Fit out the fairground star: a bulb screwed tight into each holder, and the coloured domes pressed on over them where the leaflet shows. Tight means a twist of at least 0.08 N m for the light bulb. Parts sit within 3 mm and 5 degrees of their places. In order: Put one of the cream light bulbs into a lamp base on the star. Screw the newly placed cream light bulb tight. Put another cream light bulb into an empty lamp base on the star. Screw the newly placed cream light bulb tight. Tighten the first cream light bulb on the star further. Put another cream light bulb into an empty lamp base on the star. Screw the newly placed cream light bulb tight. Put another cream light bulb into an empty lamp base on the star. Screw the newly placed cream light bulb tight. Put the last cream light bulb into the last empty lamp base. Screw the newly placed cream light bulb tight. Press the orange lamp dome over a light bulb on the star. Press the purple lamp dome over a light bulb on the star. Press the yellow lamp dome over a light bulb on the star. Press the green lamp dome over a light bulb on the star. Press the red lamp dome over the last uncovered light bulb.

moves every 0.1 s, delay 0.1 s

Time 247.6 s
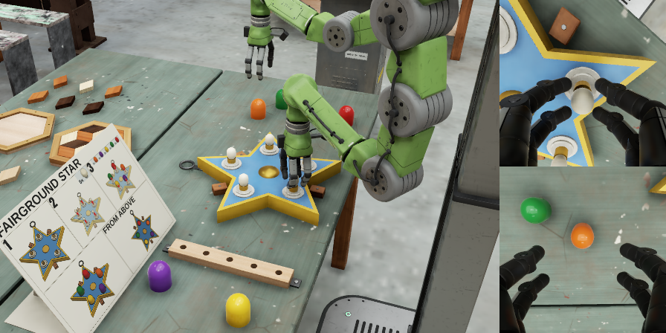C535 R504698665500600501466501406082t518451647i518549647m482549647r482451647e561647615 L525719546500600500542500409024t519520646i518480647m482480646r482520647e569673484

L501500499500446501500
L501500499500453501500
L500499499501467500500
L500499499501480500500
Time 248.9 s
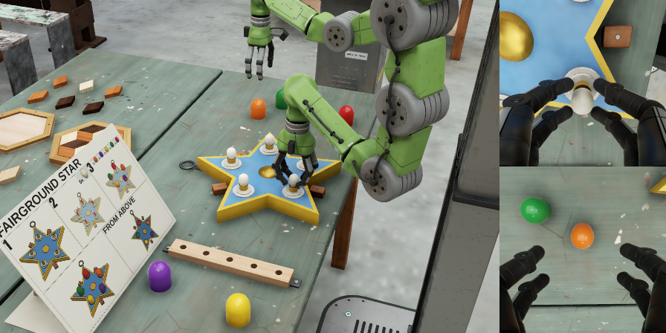C535 R504698665500600501466501406082t518451647i518549647m482549647r482451647e561647615 L525719545500600500593500462016t519517647i518485647m482482647r482515647e569673484

Lt500494500i500506500m500506500r500494500
Li500506500m500506500r500494500
Lt500494500i500506500m500506500r500494500
Lt500494500i500506500m500506500r500494500
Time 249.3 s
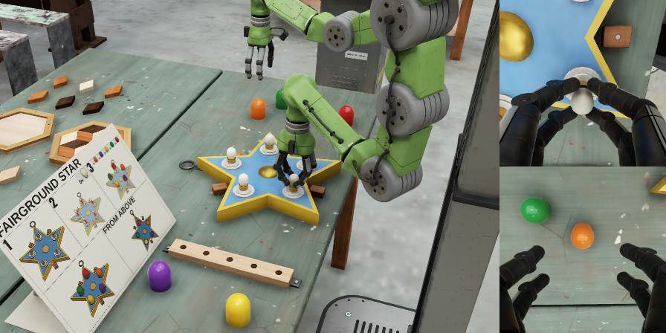C535 R504698665500600501466501406082t518451647i518549647m482549647r482451647e561647615 L525719545500600500593500462004t519511647i518491647m482489647r482509647e569673484

L500500499500505500500t500494499m500506499
L500500499500514500500t499498498i500505497m500505497r500495497
L501500499500527500500t499493496i500512493m500512494r500488493
L501500499500542500500t500489494i500518490m500517491r500482490
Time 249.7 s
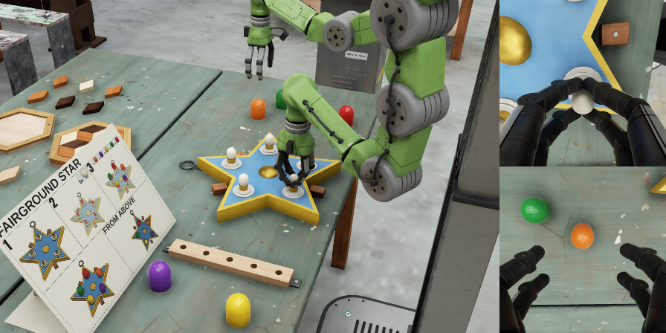C535 R504698665500600501466501406082t518451647i518549647m482549647r482451647e561647615 L524719545500600500586500449000t519507646i518494647m482493647r482507647e569673484

L501499499501551500500t500488494i500520490m500518491r500481490
L501499499501553500500t500487494i500521489m500520490r500479489
L501499499500554500500t500485492i500523487m500522488r500477487
L501499499500554500500i500524486m500523487r500476486
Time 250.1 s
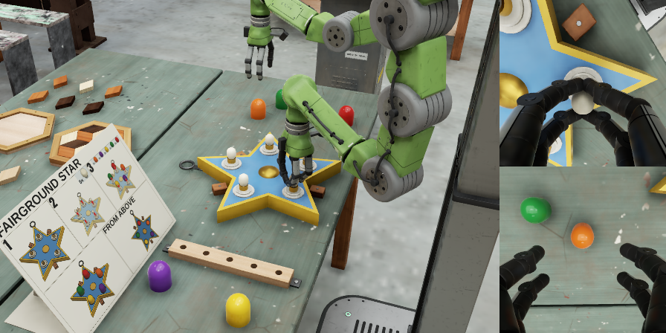C535 R504698665500600501466501406082t518451647i518549647m482549647r482451647e561647615 L525720545500600500527500404000t519506646i518495646m482494646r482505646e570672484

L501499499500553500500
L501500499500553500500
L501499499500554500500
L501499499500554500500
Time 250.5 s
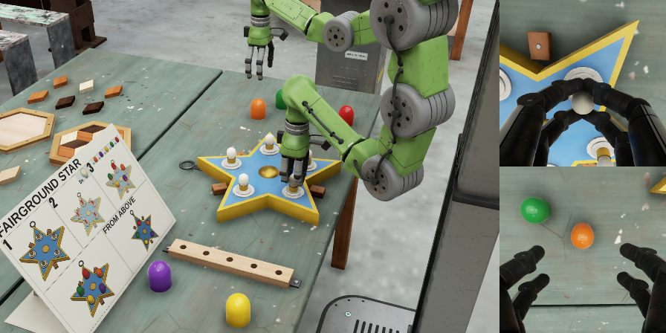C535 R504698665500600501466501406082t518451647i518549647m482549647r482451647e561647615 L525720546501600500439500420000t519505646i518495646m482495646r482505646e570672484

L501500499500553500500
L501499499501554500500
L501499498501554500500
L501500499500554501500
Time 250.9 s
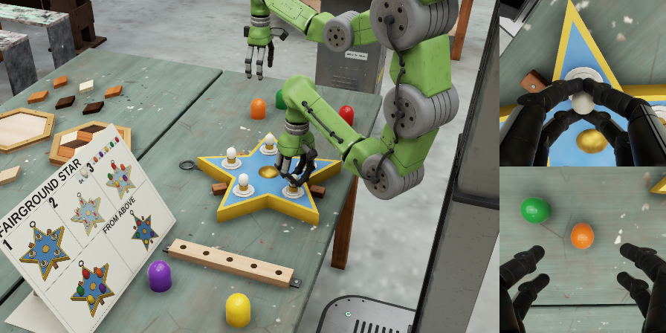C535 R504698665500600501466501406082t518451647i518549647m482549647r482451647e561647615 L525720545501600500402501479000t519505646i518495646m482495646r482505646e570671484

L501500499500554501500
L500499499500554500500
L500499499500554500500
L501500499500554500500
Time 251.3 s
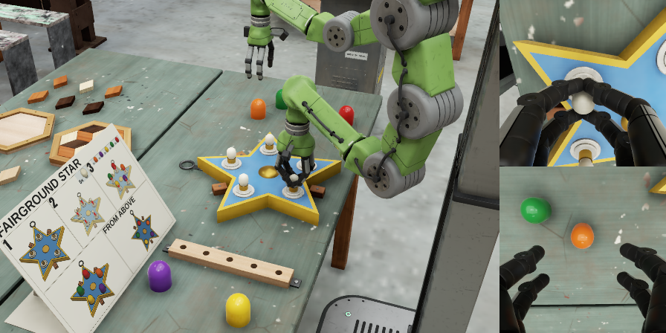C535 R504698665500600501466501406082t518451647i518549647m482549647r482451647e561647615 L525720545500600499424500565000t519505646i518495646m482495646r482505646e570669484

L501500499500554500500
L501499499501554500500
L501499499501553500500
L501499499500553500500
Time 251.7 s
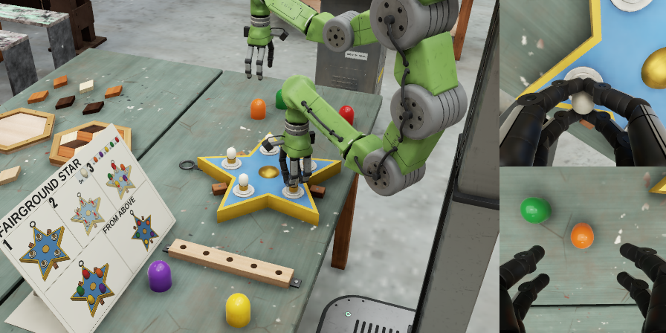C535 R504698665500600501466501406082t518451647i518549647m482549647r482451647e561647615 L525720545500600500496500600000t519505646i518495646m482495646r482505646e570668483

L501500499500554500500
L501500500500554500500
L501499499500554500500
L501499499501554500500
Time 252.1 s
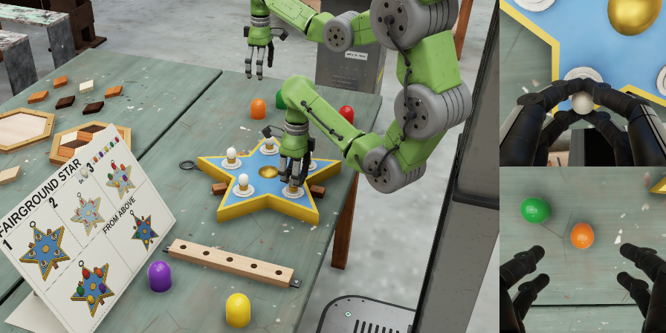C535 R504698665500600501466501406082t518451647i518549647m482549647r482451647e561647615 L525720545500600499570501571000t519505646i518495646m482495646r482505646e570666484

L501500500501547500500
L501499500500533500500
L501499499500520500500
hold
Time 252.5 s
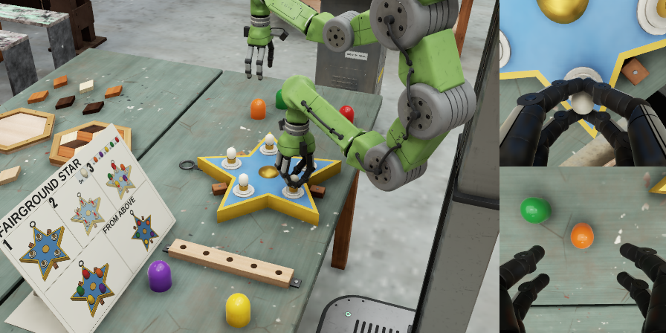C535 R504698665500600501466501406082t518451647i518549647m482549647r482451647e561647615 L525720545500600500597500525000t519505646i518495646m482495646r482505646e570665483

hold
L501499499500500500500t500490495i500517491m500515492r500483491
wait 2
Lt499493496i500514492m500512493r500487493
Lt499505499i500500497m500499498r500501498
Lt500518501i500484500m500484501r500517501
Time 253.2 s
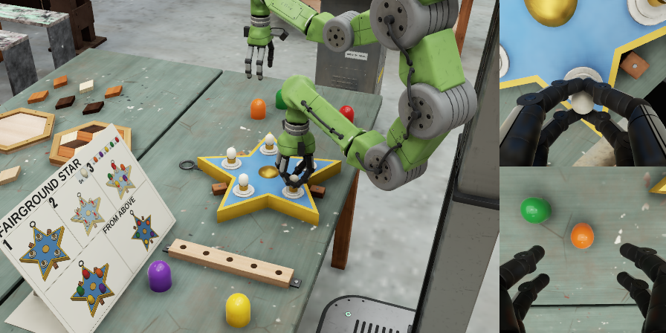C535 R504698665500600501466501406082t518451647i518549647m482549647r482451647e561647615 L525720545500600500597500524000t519506645i518494646m482494645r482505646e570665483

Lt500521501i500478501m500479501r500522501
L501499499i500476501m500480501r500521501
L501500499i500487500r500512500
Li500495500m500495500
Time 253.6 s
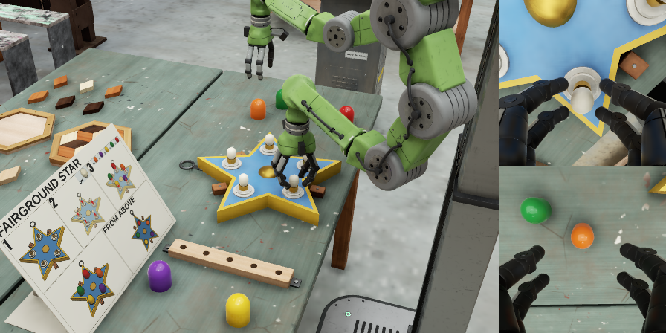C535 R504698665500600501466501406082t518451647i518549647m482549647r482451647e561647615 L525720545500600500597500524039t519527646i518472646m482473646r482527646e570665483

Lt500501500
L501500499500496500500i500501500
L501500499500489500500i500501500
L501499498500478500500
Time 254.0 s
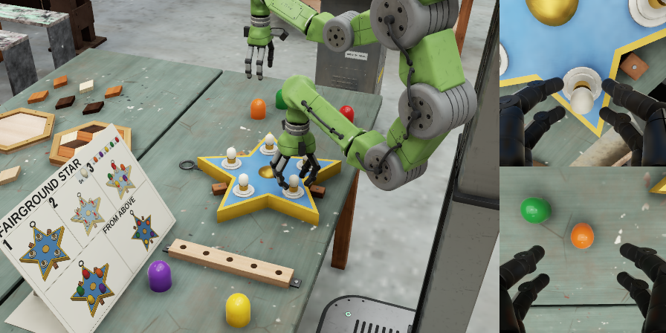C535 R504698665500600501466501406082t518451647i518549647m482549647r482451647e561647615 L525720545500600500593500536040t519528646i518472646m482472646r482528646e570665483

L501499498500464500500
L502499498500455500500
L503500498500452500500
L503499499500452501500
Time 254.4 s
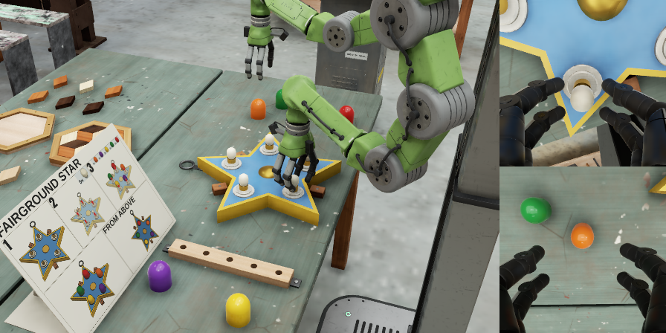C535 R504698665500600501466501406082t518451647i518549647m482549647r482451647e561647615 L526720544500600500558500581039t519528646i518472646m482472646r482528646e570666483

L503499500500452501500
L502499501500452500500
L503500501500452500500
L502500502500452500500
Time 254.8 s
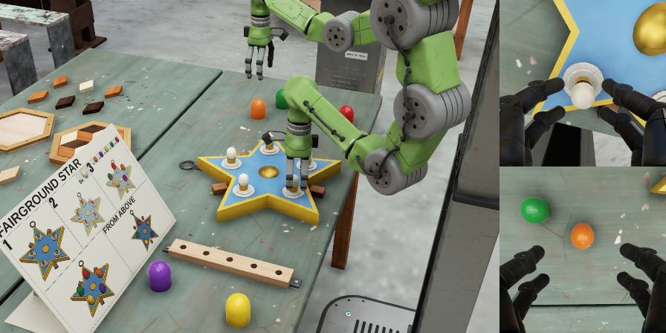C535 R504698665500600501466501406082t518451647i518549647m482549647r482451647e561647615 L527720545500600500489500599039t519528646i518472646m482472646r482528646e570668483

L501500503500452500500
L500499503500452500500
L500499503500452500500
L499500503500452500500
